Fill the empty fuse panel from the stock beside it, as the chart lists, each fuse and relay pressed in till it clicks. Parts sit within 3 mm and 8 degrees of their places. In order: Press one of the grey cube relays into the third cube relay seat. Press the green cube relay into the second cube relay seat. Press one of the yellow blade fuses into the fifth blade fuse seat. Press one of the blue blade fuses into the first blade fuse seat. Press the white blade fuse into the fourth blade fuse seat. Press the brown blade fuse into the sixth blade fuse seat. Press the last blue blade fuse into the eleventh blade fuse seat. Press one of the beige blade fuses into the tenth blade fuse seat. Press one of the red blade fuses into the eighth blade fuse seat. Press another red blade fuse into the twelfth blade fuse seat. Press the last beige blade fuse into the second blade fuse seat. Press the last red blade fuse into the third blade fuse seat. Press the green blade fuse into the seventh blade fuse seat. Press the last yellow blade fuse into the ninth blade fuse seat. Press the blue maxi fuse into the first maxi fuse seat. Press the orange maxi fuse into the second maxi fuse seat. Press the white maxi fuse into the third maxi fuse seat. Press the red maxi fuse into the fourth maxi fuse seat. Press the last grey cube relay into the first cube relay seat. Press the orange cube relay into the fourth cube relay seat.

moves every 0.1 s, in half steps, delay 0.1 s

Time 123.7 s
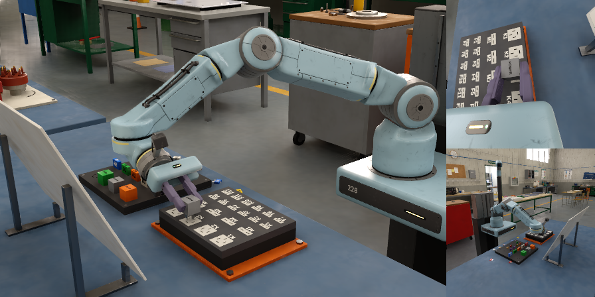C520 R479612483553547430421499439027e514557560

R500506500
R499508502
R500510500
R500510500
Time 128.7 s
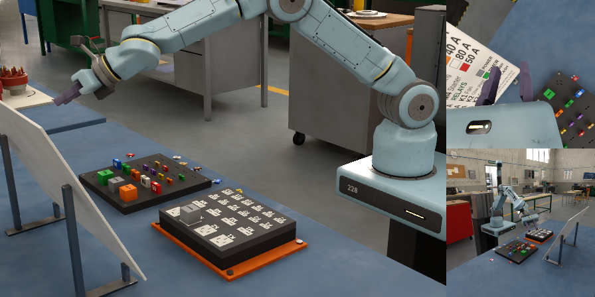C520 R413581549421562502520522595035e530528564

R537558554487544456500
R545560541487540454500e482524503
R551560528483538452500e479528503
R555560511481534452500e475532505
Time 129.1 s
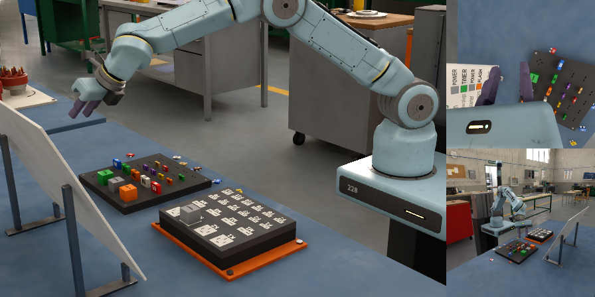C520 R421592558445583515551519584035e526533566

R554558501479532451500
R547560485477530450500
R535564470475526453500
R519564467479520463500
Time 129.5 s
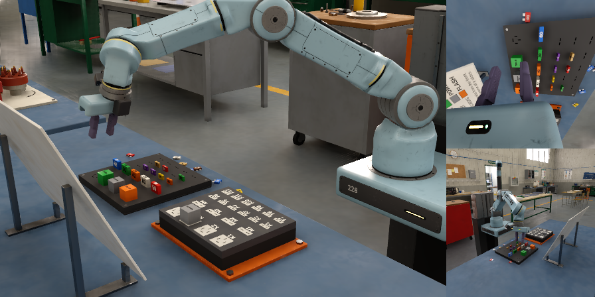C520 R432604557482598508574508567035e519544567

R500562469486512474500
R489550476491506485500
R488532485
R492516495
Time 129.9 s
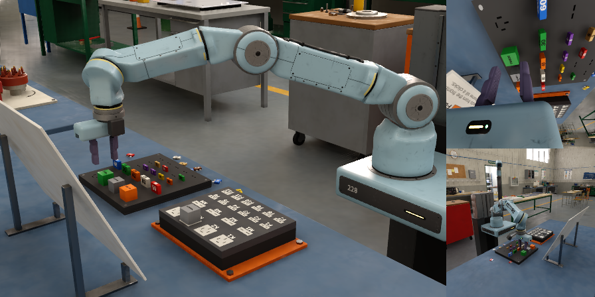C520 R432616551500600499580501560035e512561566

R497506498
R498502499
hold
hold
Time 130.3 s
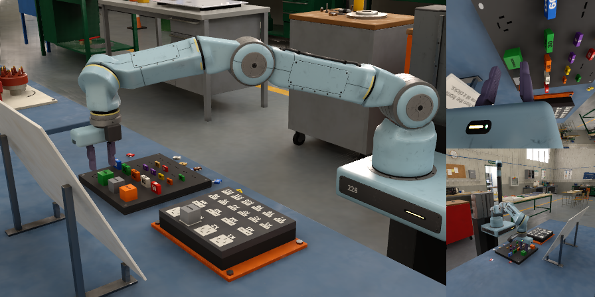C520 R431617550499600499580501560035e511562565

R500500500
hold
R502502501
R504506500499498497500
R506510502498498496500
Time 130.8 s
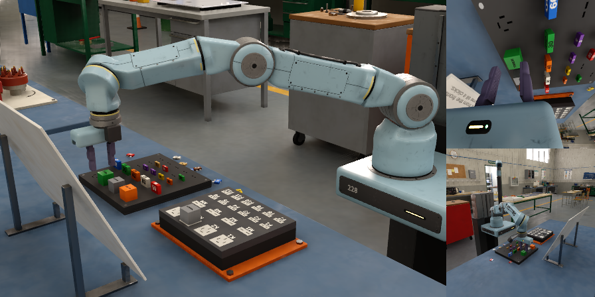C520 R431617550500600499579501561035e511562566

R504516500
R502518501
R500526500
R498528499
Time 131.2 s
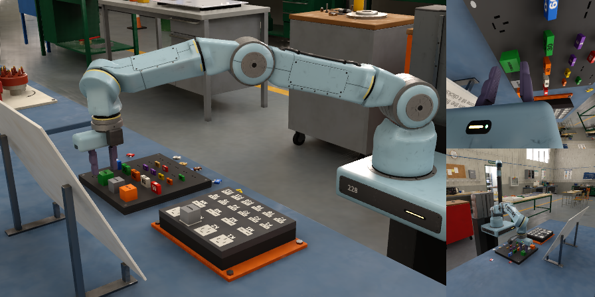C520 R432621550501600498579500561035e511563566

R498518499
R497508498
R498502499
hold
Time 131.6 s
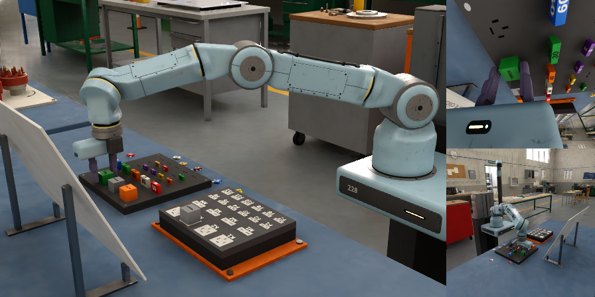C520 R432624550501600498579500561035e511565566

hold
R500500500500500500465
hold
hold
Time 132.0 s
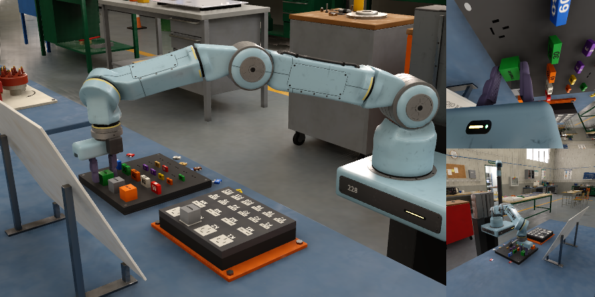C520 R432624550501600498579500561028e511565566

hold
R500498500
R502486501
R503472502
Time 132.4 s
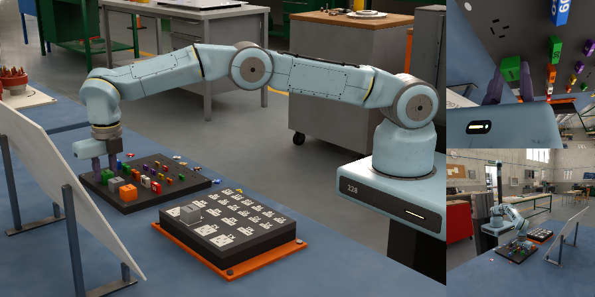C520 R432622550501600498579500561027e511564566

R514462504
R531456508
R548448502
R560440495
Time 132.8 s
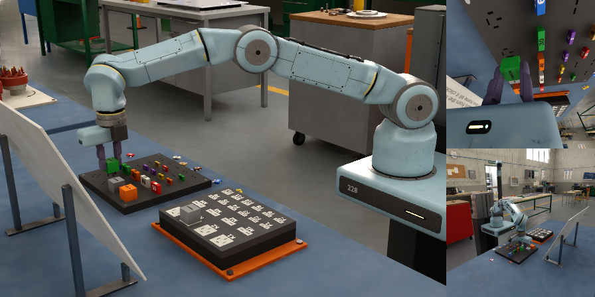C520 R438614551501600498579500561027e516549567

R569436485
R581436469
R592438452
R595446437500500500500
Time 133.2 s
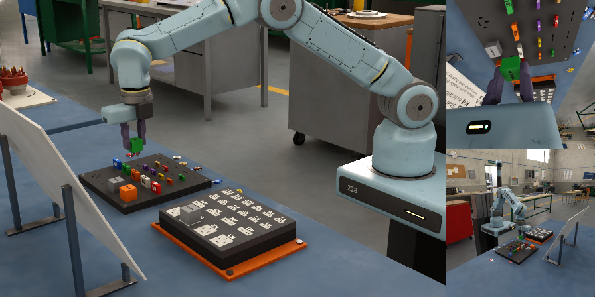C520 R455600545501600499579500561027e531527566

R591458428
R588466418
R585472412
R580482408500500500500
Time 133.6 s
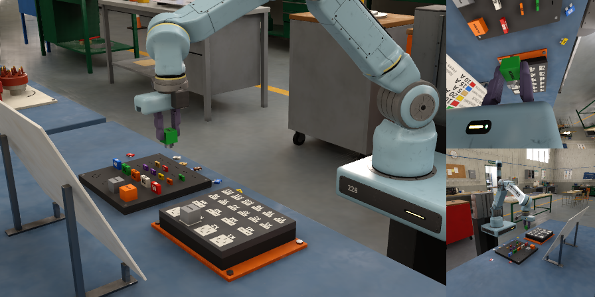C520 R475593528501600499579500561027e545514560

R576492399
R572502394
R562514392
R550526392
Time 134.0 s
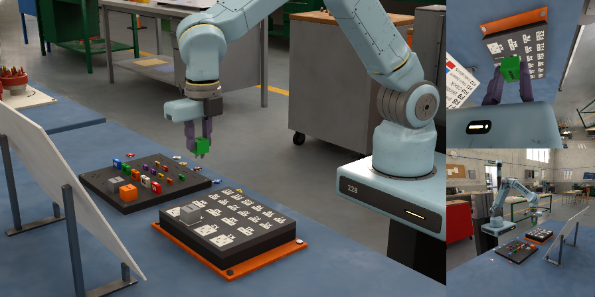C520 R491593506500600499579500561027e553512551

R537542391
R517556399
R495564419499500502500
R481560445
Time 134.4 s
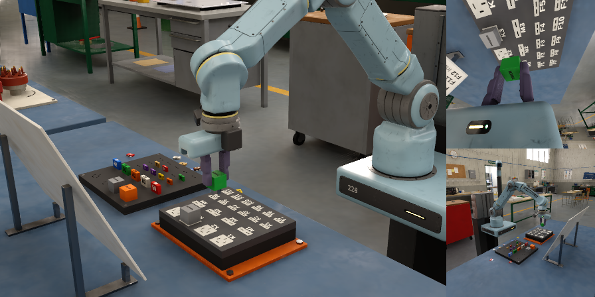C520 R496606483500600499579500561027e550521537

R475550465
R479536482
R485520493
R492508497
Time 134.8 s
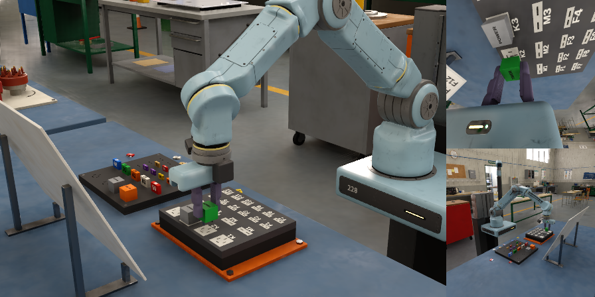C520 R492612480500600499579500561027e545529533

hold
hold
hold
R500504500
R500508500503500499500
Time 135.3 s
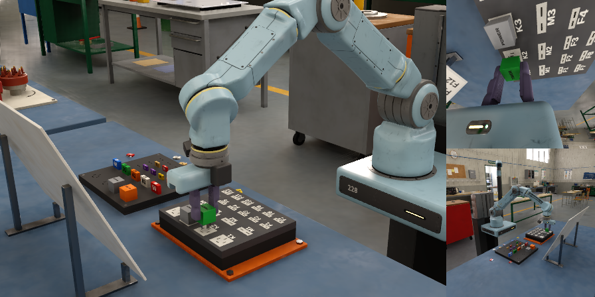C520 R492613479500600499579501561027e545529532

R500508500
R498508499
R500510500e503502492
R500512500
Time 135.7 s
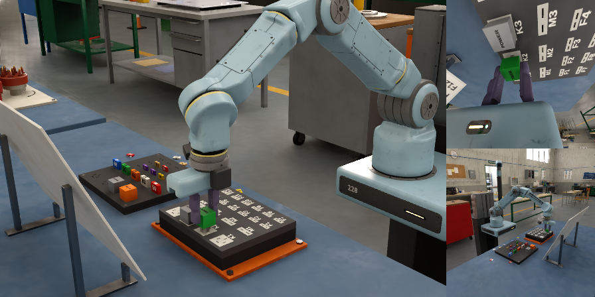C520 R492615479500600500579500561027e545530531

hold
hold
hold
R500514500
R500524500
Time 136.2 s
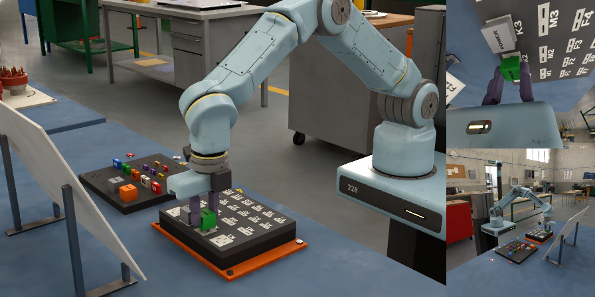C520 R492615479500600500579500561027e545530531

R500530500
R500532500
R500530500
R500524500
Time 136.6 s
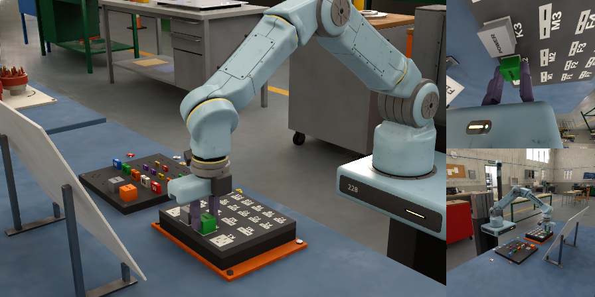C520 R492617479499600499579501561027e544531530

R500512500
R500502500
R500498500
hold
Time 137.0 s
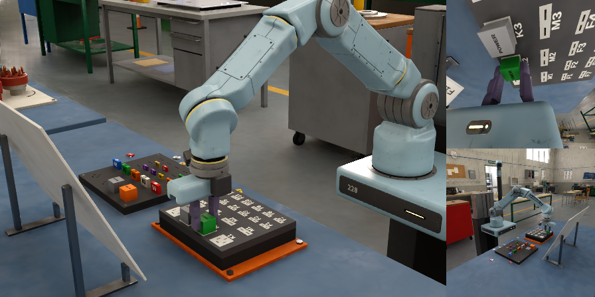C520 R492617479500600500579500561027e544531530

hold
R500498500500500500510
R500498500500500500506
hold
R500500500
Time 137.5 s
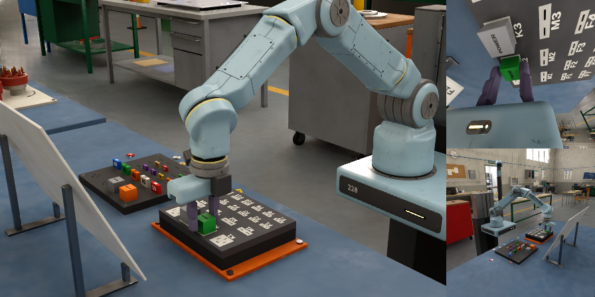C520 R492617479500600500579500561033e544531530

hold
hold
R500490500
R500472500
R502468501
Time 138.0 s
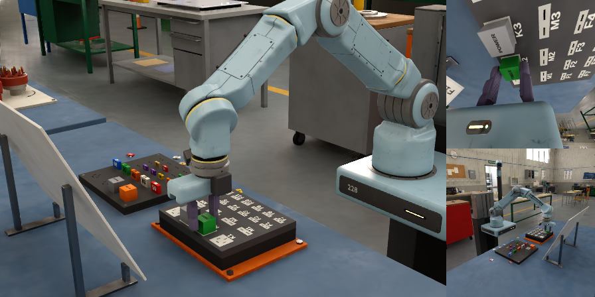C520 R492616479500600500579500561033e545530531

R502484501
hold
hold
hold
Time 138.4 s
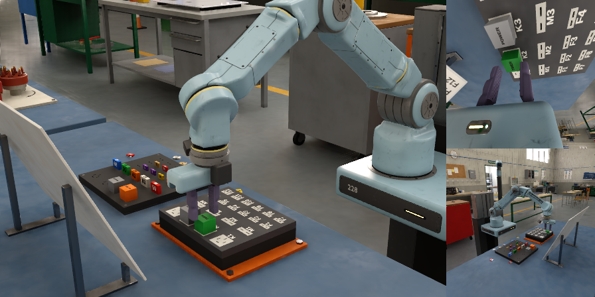C520 R492612479500600500579500561033e545529531

R502484508500508500493
R505470518500518500500
R510470533500530500500
R511480545497542501500
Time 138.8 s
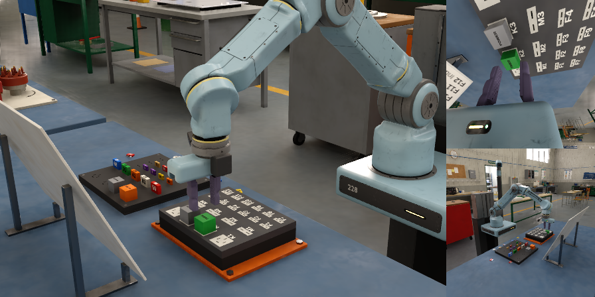C520 R493608483500600500586500551033e548525534

R514486556497554501500
R516492560497558501500
R517500563497560501500
R516504565499560502500
